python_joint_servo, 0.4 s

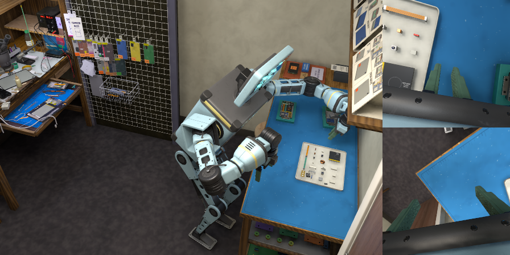R joints 131 51 -76 124 -70 105 -104, 389 -212 1057, 0 0 -100, 0 100 0, 110. L joints 111 55 -80 80 100 -109 46, 500 383 917, -35 -10 -93, -30 95 1, 22. Torso joints 388. Base. Camera 850 -1358 2329, -47 60 -65, 79 61 0
right.servo_j([2.289, 0.889, -1.333, 2.161, -1.216, 1.826, -1.808])
right.gripper.move(0.110)
left.servo_j([1.933, 0.956, -1.393, 1.401, 1.741, -1.905, 0.796])
left.gripper.move(0.022)
torso.move(0.388)
base.move(0.000, 0.000, 0.000)

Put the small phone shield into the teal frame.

right.servo_j([2.288, 0.890, -1.333, 2.161, -1.216, 1.825, -1.808])
left.servo_j([2.024, 0.705, -1.552, 1.222, 1.901, -1.894, 0.845])
